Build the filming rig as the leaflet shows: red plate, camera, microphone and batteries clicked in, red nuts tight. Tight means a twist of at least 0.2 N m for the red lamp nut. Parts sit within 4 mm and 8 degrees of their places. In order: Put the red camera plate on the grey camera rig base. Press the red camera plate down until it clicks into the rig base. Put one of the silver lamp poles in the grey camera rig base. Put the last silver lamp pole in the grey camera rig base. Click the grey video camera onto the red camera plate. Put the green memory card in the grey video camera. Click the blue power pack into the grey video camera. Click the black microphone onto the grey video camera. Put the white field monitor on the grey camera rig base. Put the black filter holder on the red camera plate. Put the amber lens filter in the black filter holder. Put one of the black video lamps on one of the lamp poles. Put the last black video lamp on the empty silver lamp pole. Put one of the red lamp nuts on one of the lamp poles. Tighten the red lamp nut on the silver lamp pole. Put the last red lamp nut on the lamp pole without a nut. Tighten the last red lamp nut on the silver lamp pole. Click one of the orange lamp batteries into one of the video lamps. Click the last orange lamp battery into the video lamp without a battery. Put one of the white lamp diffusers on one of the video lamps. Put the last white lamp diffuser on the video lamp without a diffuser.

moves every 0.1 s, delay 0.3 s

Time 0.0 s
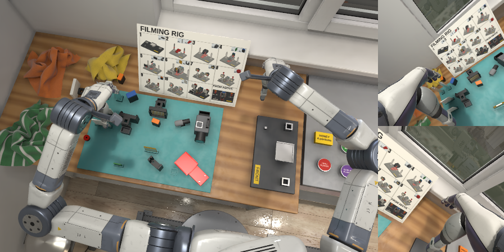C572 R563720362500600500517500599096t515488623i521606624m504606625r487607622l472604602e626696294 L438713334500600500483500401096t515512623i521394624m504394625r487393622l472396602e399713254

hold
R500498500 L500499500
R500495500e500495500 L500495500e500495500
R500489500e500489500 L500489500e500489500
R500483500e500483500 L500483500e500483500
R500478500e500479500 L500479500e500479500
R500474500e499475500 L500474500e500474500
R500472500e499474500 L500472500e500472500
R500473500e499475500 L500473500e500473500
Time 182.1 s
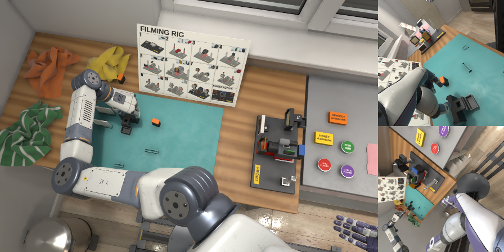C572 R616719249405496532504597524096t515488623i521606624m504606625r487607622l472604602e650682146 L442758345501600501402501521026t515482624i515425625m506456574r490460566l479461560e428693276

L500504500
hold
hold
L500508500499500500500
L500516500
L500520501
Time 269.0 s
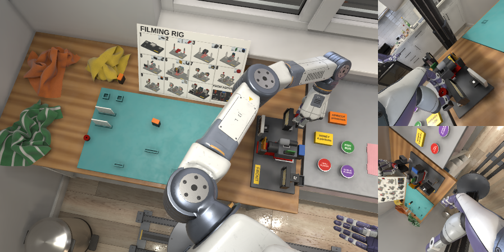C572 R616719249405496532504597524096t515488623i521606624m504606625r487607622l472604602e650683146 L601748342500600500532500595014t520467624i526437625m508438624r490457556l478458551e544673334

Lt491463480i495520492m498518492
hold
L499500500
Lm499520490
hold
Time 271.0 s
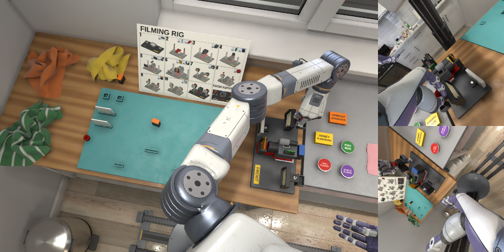C572 R616719249405496532504597524096t515488623i521606624m504606625r487607622l472604602e650683146 L599748343499600499534501594003t508464622i520458618m506433627r490457556l478458551e543688329

hold
hold
L503499497t505471487m498525487
Lt502486495m499512495
L503497498t499500500m499500500
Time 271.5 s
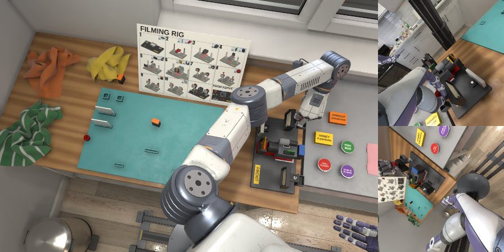C572 R616719249405496532504597524096t515488623i521606624m504606625r487607622l472604602e650683146 L600748343499600500534501594004t510464623i520457618m507433626r490457556l478458551e543690327

L503495498t499502500i500497501m496497501
L503490498t499504500i500495501m498496500
L499485498500499499500t502514500i501482505m499489499r500501502l500501502e491494509
L483484498500496499500t504515500i502475506m498490498r500502506l500501503e467497520
L463487499500491500500t505510501i503478506m499497499r500501504e442499529
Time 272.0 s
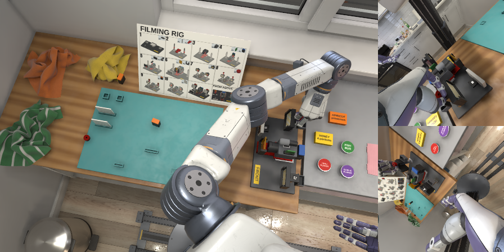C572 R616719249405496532504597524096t515488623i521606624m504606625r487607622l472604602e650683146 L600747343500600500534500594008t510466623i520457618m509431627r490457556l478458551e543690327

L449494498500485500500t503502501i502488503m499504500r500502506l501501505e426500530
L446500497499481500500i501495501m500505500r500501505l501501504e424501522
L446504496499479500500t501499500l501501504e425503513
L449505496499478499500r500500502e428503506
L450504497499478499500m500501500r500500501e429499501
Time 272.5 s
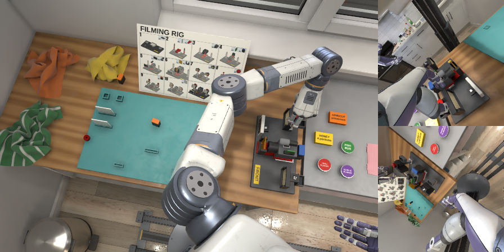C572 R616719249405496532504597524096t515488623i521606624m504606625r487607622l472604602e650683146 L590741342500600501524499597039t514481624i523429625m507424626r490459561l478460555e525689336

L448504497499478500500l500500501e429493498
L446505497499479500500
L446505497499479500500
L448505497500479499500
L449505497500478499500
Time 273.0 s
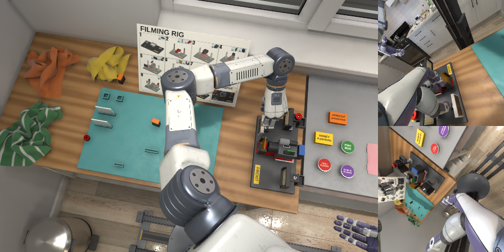C572 R616719249405496532504597524096t515488623i521606624m504606625r487607622l472604602e650683146 L565743340501600501488499599037t515480624i523428625m507427625r490460566l479461559e490688339

L449505498500478500500i500499500
L449505499500479500500
L450505499500479500500
L451505499500479499500
L451504498500479499500
